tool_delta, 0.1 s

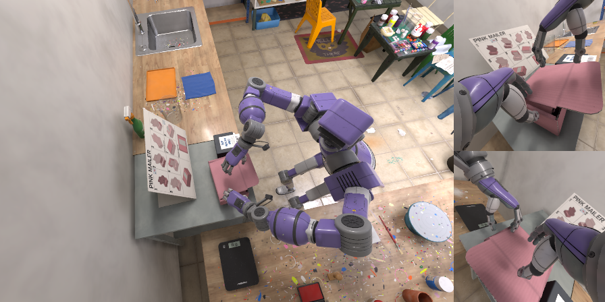R 19 913 375, 2 100 -6, -80 -2 -61, 66, tips 15 6 125, 21 88 125, 4 87 125, -12 89 122. L 18 966 261, -1 92 40, 89 19 -41, 43, tips 15 -18 124, 21 -75 125, 4 -76 125, -13 -76 122. Base. Camera 1065, -3 89 45, 100 3 0

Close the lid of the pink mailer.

R520503498502494507525t500485499i500512500m500515500r500512500 L499500501500500500499t500500500i500500500m500502500 B500500500
